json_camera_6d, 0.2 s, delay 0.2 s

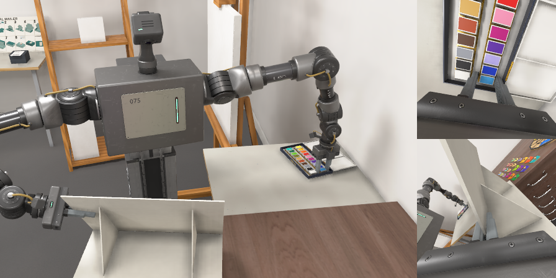R -332 208 1084, 96 17 23, -4 87 -49, 3. L 504 132 1691, -1 85 52, 94 -17 29, 38. Base. Camera 1798, 0 -86 -51
{"right": {"position": [-0.332, 0.208, 1.084], "rotation": [0.287, -0.458, -0.841, -0.038, 0.872, -0.488], "gripper": 0.003}, "left": {"position": [0.504, 0.132, 1.691], "rotation": [-0.336, -0.491, 0.804, 0.942, -0.170, 0.290], "gripper": 0.038}, "base": [0.000, 0.000, 0.000]}

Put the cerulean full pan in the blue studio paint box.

{"right": {"position": [-0.332, 0.207, 1.084], "rotation": [0.274, -0.462, -0.843, -0.030, 0.872, -0.488], "gripper": 0.000}, "left": {"position": [0.503, 0.126, 1.687], "rotation": [-0.335, -0.489, 0.805, 0.942, -0.170, 0.289], "gripper": 0.038}, "base": [0.000, 0.000, 0.000]}
